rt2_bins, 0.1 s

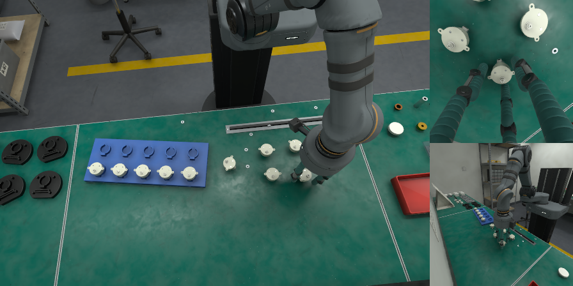R 556 76 829, 0 0 -100, -97 26 0, 48. Base. Camera 754 -163 1528, -42 0 -91, 10 99 -4

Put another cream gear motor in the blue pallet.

0 128 128 128 128 128 128 201 128 128 128
